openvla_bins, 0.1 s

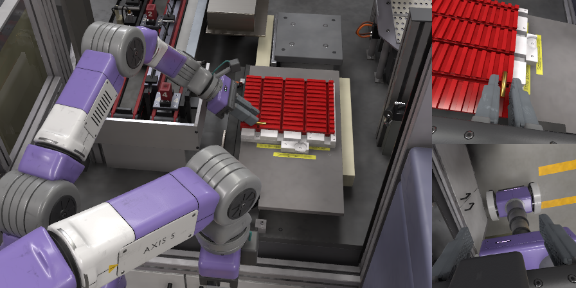R 11 195 805, 2 67 74, -12 74 -66, 94. L 91 -70 1431, 78 49 40, -12 74 -66, 17. Camera 1061, -2 -67 -74

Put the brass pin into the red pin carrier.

128 128 128 128 128 128 255 128 129 129 128 128 128 46
